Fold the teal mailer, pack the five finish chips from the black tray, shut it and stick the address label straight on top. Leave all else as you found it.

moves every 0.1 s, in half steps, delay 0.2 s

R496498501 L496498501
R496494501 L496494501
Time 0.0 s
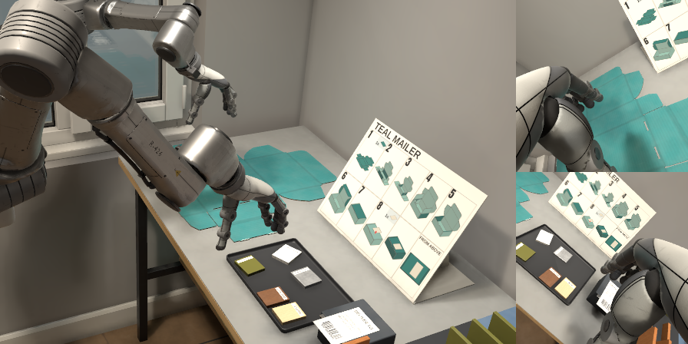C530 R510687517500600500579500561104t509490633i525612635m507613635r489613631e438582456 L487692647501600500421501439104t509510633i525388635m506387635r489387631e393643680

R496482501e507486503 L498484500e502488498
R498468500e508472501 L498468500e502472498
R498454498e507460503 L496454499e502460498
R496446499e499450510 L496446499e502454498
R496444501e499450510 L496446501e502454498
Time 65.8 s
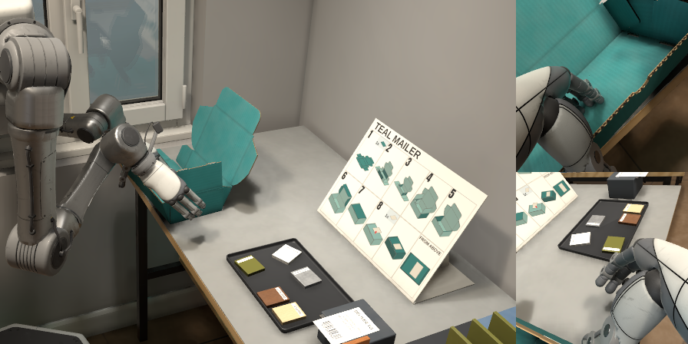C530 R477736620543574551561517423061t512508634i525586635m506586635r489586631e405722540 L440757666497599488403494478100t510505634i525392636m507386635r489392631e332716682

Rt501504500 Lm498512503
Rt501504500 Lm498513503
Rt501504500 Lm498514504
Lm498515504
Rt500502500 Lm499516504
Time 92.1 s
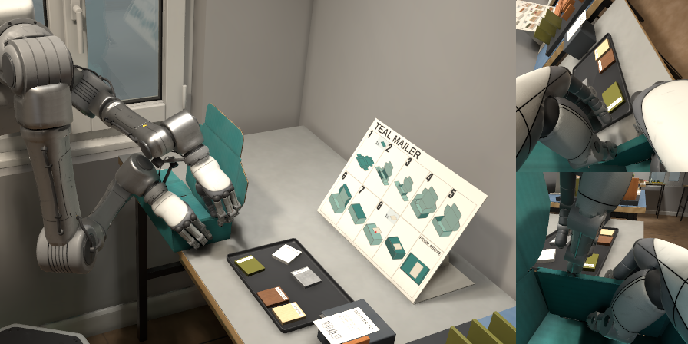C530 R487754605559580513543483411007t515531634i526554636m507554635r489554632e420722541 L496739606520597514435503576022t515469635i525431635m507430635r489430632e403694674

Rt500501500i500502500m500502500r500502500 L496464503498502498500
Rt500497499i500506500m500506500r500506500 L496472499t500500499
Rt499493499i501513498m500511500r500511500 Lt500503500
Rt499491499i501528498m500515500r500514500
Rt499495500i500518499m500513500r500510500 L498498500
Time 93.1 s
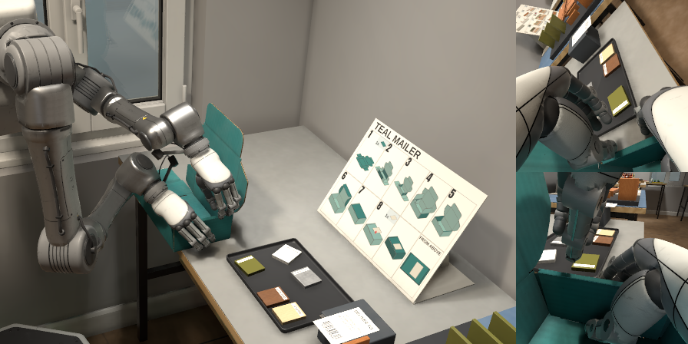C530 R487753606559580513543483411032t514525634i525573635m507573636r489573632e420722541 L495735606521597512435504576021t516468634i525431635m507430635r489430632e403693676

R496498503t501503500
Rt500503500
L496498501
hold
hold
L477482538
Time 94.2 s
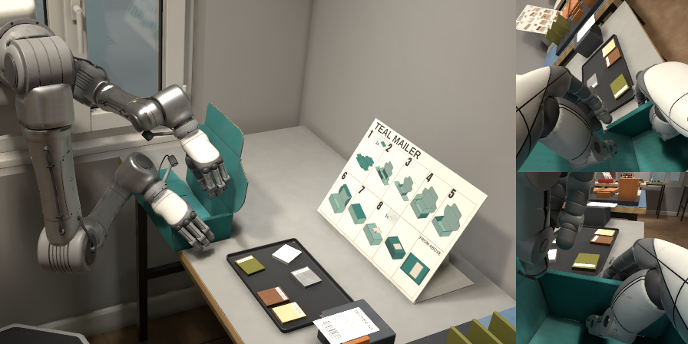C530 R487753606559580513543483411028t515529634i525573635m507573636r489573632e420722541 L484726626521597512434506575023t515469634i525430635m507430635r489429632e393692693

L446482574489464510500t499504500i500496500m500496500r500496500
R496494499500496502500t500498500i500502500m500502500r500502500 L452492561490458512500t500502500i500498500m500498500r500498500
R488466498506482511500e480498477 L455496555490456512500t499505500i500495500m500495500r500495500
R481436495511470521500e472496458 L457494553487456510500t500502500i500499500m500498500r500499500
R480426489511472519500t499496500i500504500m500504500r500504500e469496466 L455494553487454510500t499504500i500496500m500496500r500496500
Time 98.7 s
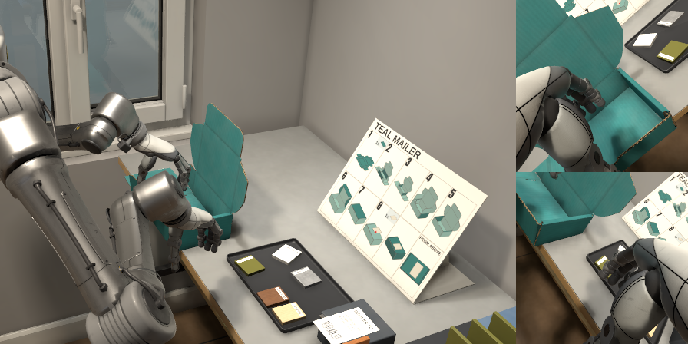C530 R481728554500600499559500581085t510500634i525602635m507602635r489603632e468681444 L460728617502600499406501465086t510500634i525398635m507398635r489398632e361711642

hold
hold
hold
hold
hold
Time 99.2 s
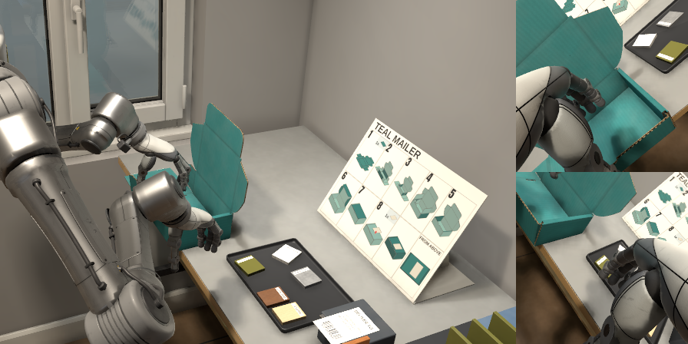C530 R481728552500600500559500581085t510500634i525602635m507602635r489603632e468680443 L460727616502600499406501465086t510500634i525398635m507398635r489398632e362711642

R495498507t500499500m500501500 L495498507
R483502549500508500500i500501500r500501500 L485502549494504499500
R469506595500514500500t500498500i500502500m500502500r500502500 L473508597490508497500
R459506623500516498500 L466512626487510496500
R457504625500518498500t500498500i500502500m500502500r500502500e495578650 L464510632485512496500
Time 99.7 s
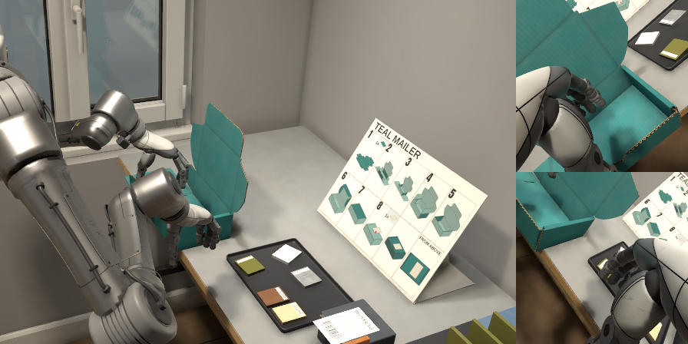C530 R477730565500600500564500577088t510499634i525603635m507603635r489604632e468690455 L457729629502600495405500469086t510500634i525398635m507398635r489398632e355709648

R458504619500518500500t500498500m500502500e491562647 L464508626485512496500
R460504615500516500500i500502500r500502500e484548644 L465506622487510496500
R460506615500516498500t500498500i500502500m500502500e476538643 L465506622487510496500
R462510613500516500500m500502500r500502500e473528633 L465504624487510496500
R466526602501514504500i500501500e469518611 L466506626487508496500
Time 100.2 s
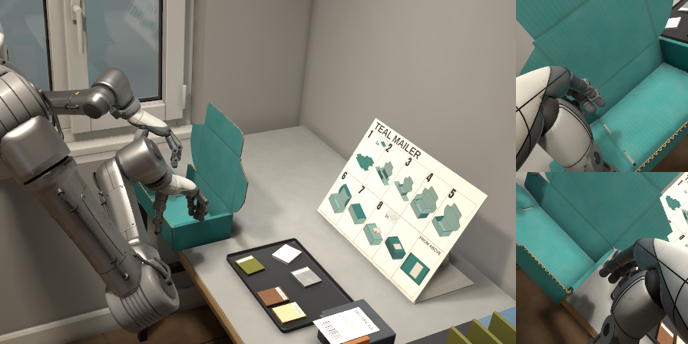C530 R467731597500600499576501565094t510496634i525606635m507606635r489606632e465705493 L448731661504598482402500479086t510500634i525398635m507398635r489398632e335694666

R474542585501508508500t500499500e471512581 L473512619485504496500
R485564551502500516500e480508533 L504532598485488496500t500498500i500502500m500501500
R497584519501494522500 L537556574483472496500t500493501i500505501m500503500r500501500
R502584500501494520500 L560574550484462498500t500499500i500501500m500501500
R504572497502496514500 L564576537486458500500t500498500i500502500m500501500
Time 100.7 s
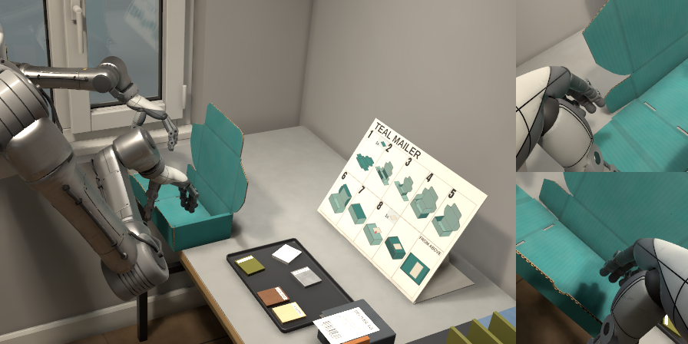C530 R462747613487599498577511563096t509495634i525607635m507607635r489607632e459709510 L449740687509594468404499470080t511496635i525401636m507400635r489398632e333686673

R500556498 L541550518492472501500t500503499i500498499m500499500
R499542496 L514518502i500498500
R497528492 Li500498500
Rm500503502 L499502496502498500500
hold
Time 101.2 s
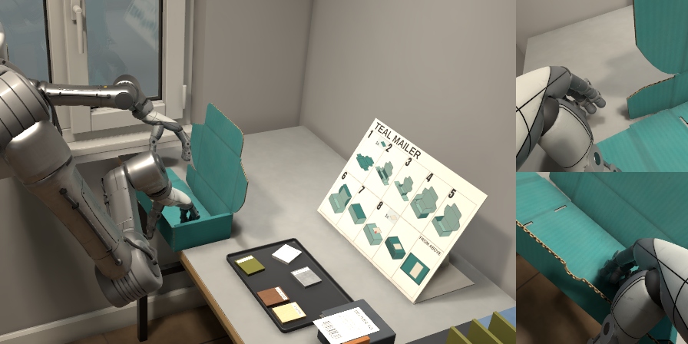C530 R462756614486599500576511564096t509495634i525607635m506606633r489608632e456711508 L456749691515592465410497456083t511499634i525399635m507399635r489398632e343693668

Rm500503503
Rm500503504r500500499
Rm500504504
Rm501505504 L502496498
Rm501506503 L504498497
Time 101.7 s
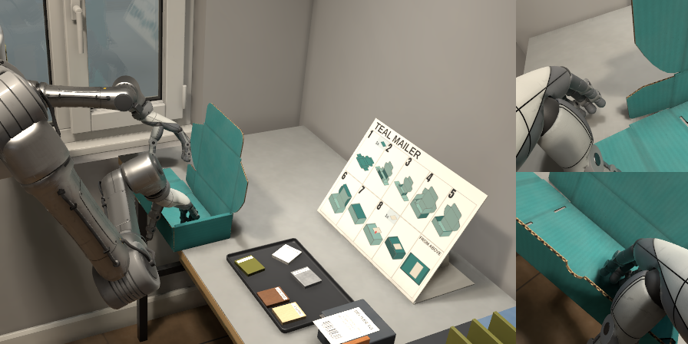C530 R463756614487599501576509564095t509495634i525607635m506605634r489607631e456711508 L456749691515592465411497455083t511499634i525399635m507399635r489398632e343693668

Rm501507503 L504498497
Rr500500501
R497524492m500508503
Rm500509502
L512502488500506500500
Rm501510502 L532508469502516500500
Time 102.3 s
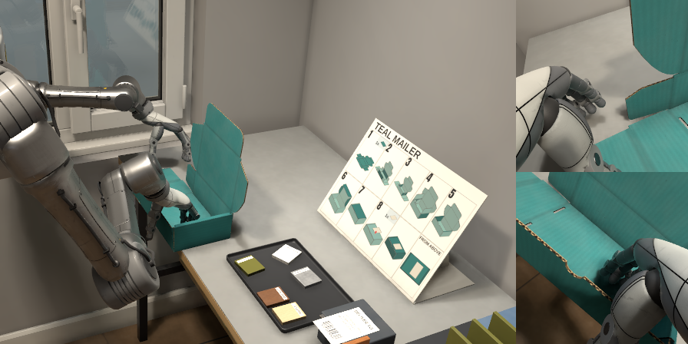C530 R463755614488599502576508564095t509495634i525607635m506605635r489608632e455711508 L457749691515592465411497455083t511499634i525399635m507399635r489398632e344693668

L546508455504528501500
Rm501510502 L548502451504538501500
Rm501511501 L515498449502530502500
Rm501512501 L464496449500512500500
R497524492493498511500 L437498444500496500500
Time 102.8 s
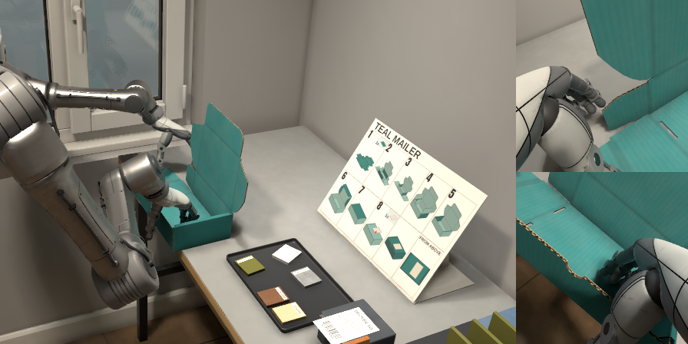C530 R463755614488599502576508564095t509495634i525607635m506605636r489608632e455711508 L465750681507593465403498476083t511499634i525399635m507399635r489398632e353692670

Rm501514501 L448500435500492500500
L479504424502492500500
Rm502512501 L509504420502494502500
Rm502513500 L501502447501496494500i501502500
Rm502513500 L460502500501502482500
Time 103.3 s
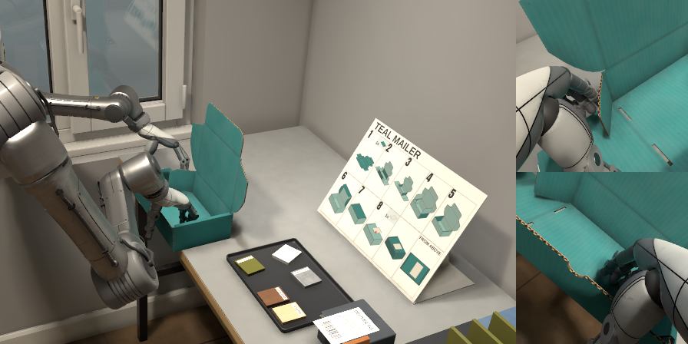C530 R462755614488599501576509564096t509495634i525607635m506606636r489608632e455711508 L455750665508594467404498473084t511499634i524398635m507399635r489398632e340699662

Rm502514500 L423504539500500472500i501501500
L414504549499492466500i501500500
Rm502514500 L430502532499478466500
Rm502514500 L453502509502460469500i500499500
L477502483500446474500
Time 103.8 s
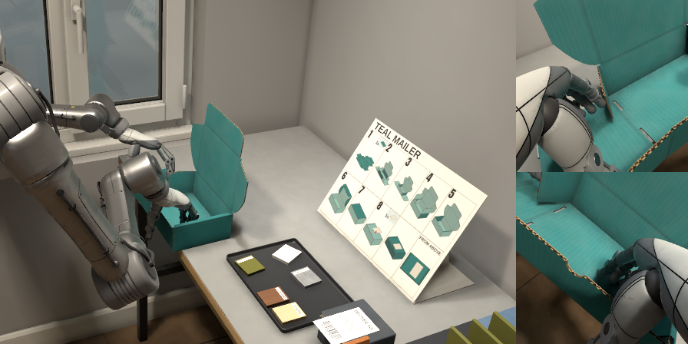C530 R462755614488599501576509564096t509495634i525607635m506606635r489608632e455711508 L441751669532590469408521466083t511499634i525400635m507399635r489398632e318699655

Rm502515500 L497504466501438480500
R501524494 L523502477505440489500
L549504507506444501500e624558333
L567508519501462518500e617528445
L571514502491490536500e583504559
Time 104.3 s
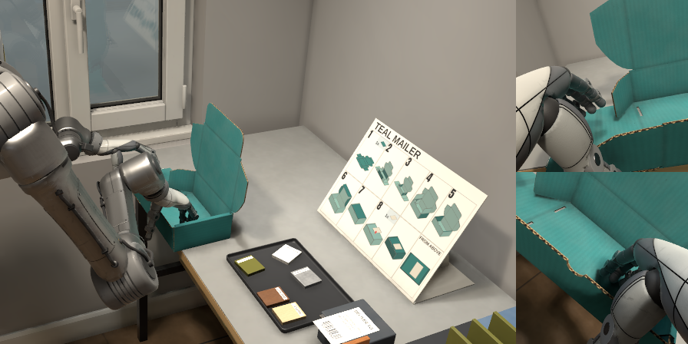C530 R462755613487599501576509564097t509495634i525607635m507608635r489608632e455711508 L442750666554584491436534431083t511499634i525399635m507399635r489399632e327721606

L564516481488514546500e562490608
L551514464492528546500e557482605
L546510453497532535500t500498500
Rm502515500 L539504448499528522500
Rm502516500 L534502445500520512500
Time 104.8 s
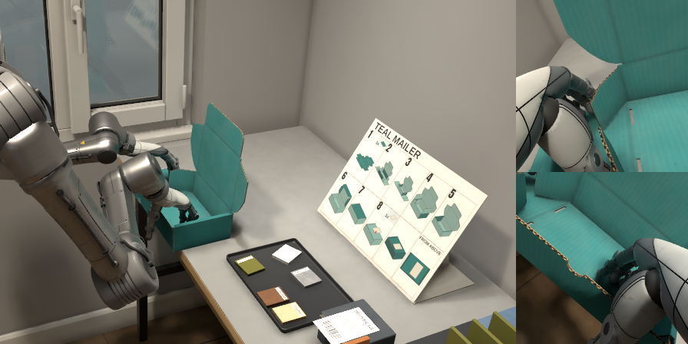C530 R462755614488599501576509564096t509495634i525607635m506606635r489608632e455711508 L456754662524596486427509433083t511498634i525399635m507399635r489399632e345719625

L533500445501514506500
L526498456502510502500t500501500
L513498478
hold
Rm501516500 Lt500502500
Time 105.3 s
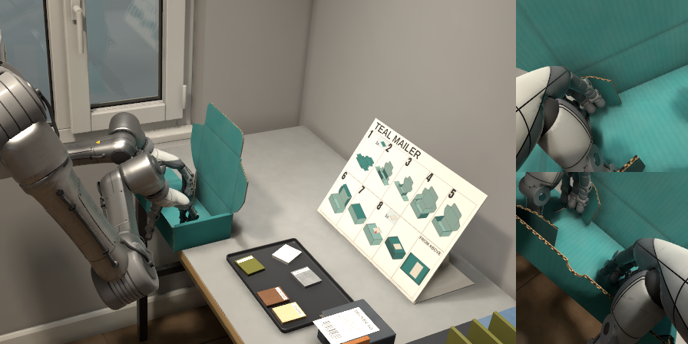C530 R462755613487599501576509564096t509495634i525607635m507607635r489608632e455711508 L463755649513598485417503444082t511498634i525400635m507399635r489399632e351719625

hold
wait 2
Rm501517500
L492500517498496498500i500499500
Rm501517499 L478498544498492498500
L466498561498490498500
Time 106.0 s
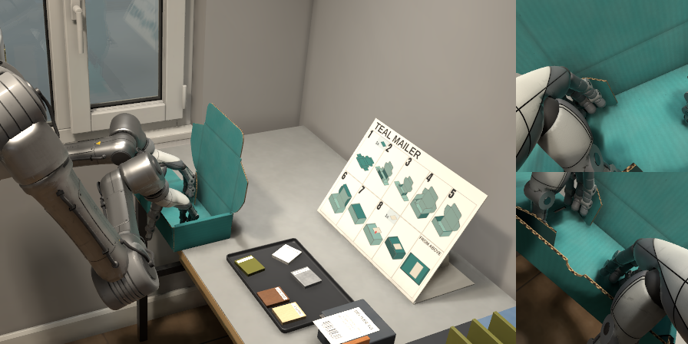C530 R462755613487599502576509564096t509495634i525607635m507607635r489608632e455711508 L462755652515598484418503443083t511499634i525400635m507399635r489399632e350719625

L465498564498492500500i500499500
Rm501517499 L466498559498494500500
L470500557
L478500542t500499500
L489500522
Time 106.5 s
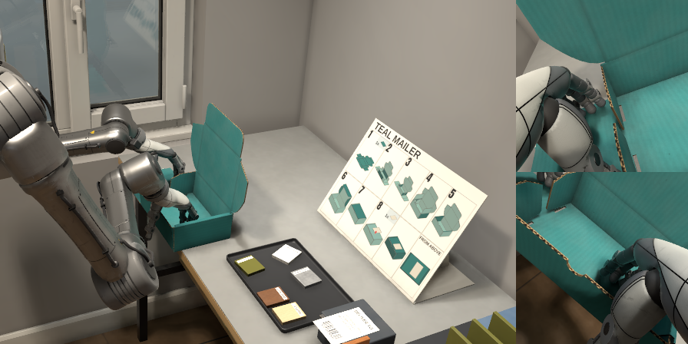C530 R462755613487599501576509564096t509495634i525607635m506607635r489608632e455711508 L454754667516597483421502438084t510499634i525399635m507399635r489399632e344717631

hold
hold
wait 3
L502502500
L502504502
hold
